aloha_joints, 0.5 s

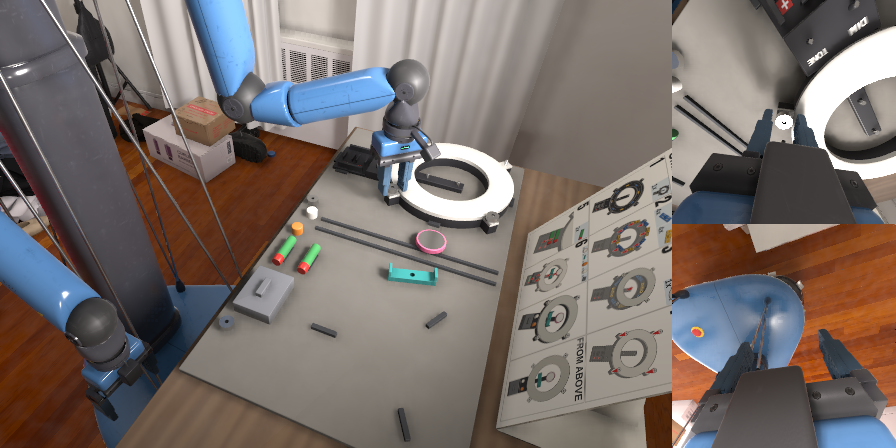R joints -2 -34 86 0 -52 2, 136 -214 554, 0 0 -100, 0 -100 0, 94. L joints 13 2 108 0 -111 125, 432 297 816, 0 0 -100, 67 74 0, 33. Torso joints 659. Base. Camera 658 -408 1393, -32 65 -69, 88 47 3
[0.227, 0.039, 1.893, -0.001, -1.930, 2.175, 0.35, -0.034, -0.592, 1.500, 0.000, -0.909, 0.034, 1.00, 0.659, 0.000, 0.000, 0.000]

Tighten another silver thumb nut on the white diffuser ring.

[0.228, 0.040, 1.891, -0.002, -1.931, 2.859, 0.00, -0.031, -0.592, 1.500, 0.000, -0.908, 0.031, 1.00, 0.659, 0.000, 0.000, 0.000]
